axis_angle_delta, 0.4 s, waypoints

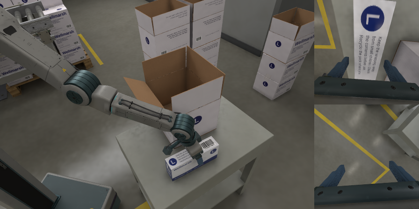R 724 -240 356, 0 0 -100, 0 100 0, 110. L 752 245 89, 17 15 -97, -65 76 0, 87. Camera 797 -204 821, -25 67 -70, 96 25 -11

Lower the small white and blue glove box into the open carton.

right position: 0.0 0.0 0.0
left position: 0.1 0.0 0.0; rotation: 0.18 0.98 0.04 0.1; gripper: 4.7
